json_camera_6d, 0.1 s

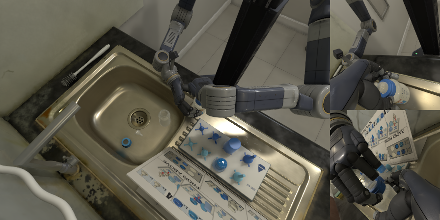R 139 -25 690, 92 39 7, -34 86 -38, 62, tips 15 10 124, 21 87 126, 4 89 125, -12 89 122, -28 90 109. L 136 -41 656, 4 41 91, 14 90 -41, 35, tips 14 -21 124, 23 -70 125, 6 -72 125, -10 -43 56, -22 -41 51. Base. Camera 835, -4 -41 -91
{"right": {"position": [0.139, -0.025, 0.690], "rotation": [0.204, -0.324, -0.924, -0.340, 0.862, -0.377], "gripper": 0.062, "thumb": [0.015, 0.010, 0.124], "index": [0.021, 0.087, 0.126], "middle": [0.004, 0.089, 0.125], "ring": [-0.012, 0.089, 0.122], "little": [-0.028, 0.090, 0.109]}, "left": {"position": [0.136, -0.041, 0.656], "rotation": [0.989, -0.144, 0.026, 0.142, 0.901, -0.410], "gripper": 0.035, "thumb": [0.014, -0.021, 0.124], "index": [0.023, -0.070, 0.125], "middle": [0.006, -0.072, 0.125], "ring": [-0.010, -0.043, 0.056], "little": [-0.022, -0.041, 0.051]}, "base": [0.000, 0.000, 0.000]}

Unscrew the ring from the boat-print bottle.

{"right": {"position": [0.139, -0.025, 0.690], "rotation": [0.204, -0.324, -0.924, -0.339, 0.862, -0.377], "gripper": 0.064, "thumb": [0.015, 0.006, 0.124], "index": [0.021, 0.088, 0.126], "middle": [0.004, 0.087, 0.125], "ring": [-0.012, 0.088, 0.122], "little": [-0.028, 0.090, 0.109]}, "left": {"position": [0.137, -0.038, 0.661], "rotation": [0.989, -0.145, 0.026, 0.142, 0.901, -0.410], "gripper": 0.020, "thumb": [0.016, -0.046, 0.117], "index": [0.021, -0.057, 0.121], "middle": [0.006, -0.058, 0.121], "ring": [-0.010, -0.043, 0.056], "little": [-0.021, -0.041, 0.051]}, "base": [0.000, 0.000, 0.000]}
